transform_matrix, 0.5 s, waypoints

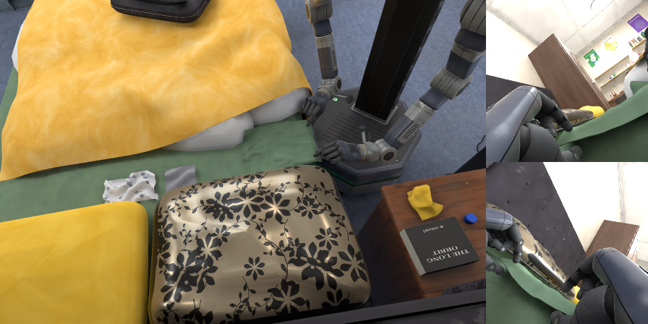R 286 -130 0, 90 7 -42, 42 4 91, 16, tips 15 24 124, 16 67 126, 6 43 74, -10 40 66, -21 39 59. L 393 -27 1, 64 -64 -42, -30 30 -91, 11, tips 15 -28 124, 16 -65 125, 6 -44 74, -10 -40 65, -21 -39 59. Camera 955 196 1013, -33 -38 -86, -60 79 -12
right matrix: -0.084 0.421 0.903 0.286 0.996 0.042 0.073 -0.130 -0.008 0.906 -0.423 0.000; gripper: 0.016; thumb: 0.015 0.024 0.124; index: 0.016 0.067 0.126; middle: 0.006 0.043 0.074; ring: -0.010 0.040 0.066; little: -0.021 0.039 0.059
left matrix: -0.707 -0.302 0.640 0.393 -0.707 0.296 -0.642 -0.027 0.005 -0.906 -0.422 0.001; gripper: 0.011; thumb: 0.015 -0.028 0.124; index: 0.016 -0.065 0.125; middle: 0.006 -0.044 0.074; ring: -0.010 -0.040 0.065; little: -0.021 -0.039 0.059

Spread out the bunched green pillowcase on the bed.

right matrix: -0.084 0.421 0.903 0.285 0.996 0.042 0.073 -0.129 -0.008 0.906 -0.423 0.000; gripper: 0.012; thumb: 0.015 0.027 0.124; index: 0.015 0.066 0.125; middle: 0.006 0.044 0.074; little: -0.021 0.040 0.060
left matrix: -0.708 -0.302 0.639 0.394 -0.707 0.304 -0.639 -0.026 -0.002 -0.904 -0.428 0.002; gripper: 0.012; thumb: 0.015 -0.029 0.124; index: 0.015 -0.065 0.126; middle: 0.006 -0.044 0.073; ring: -0.010 -0.040 0.066; little: -0.021 -0.039 0.060
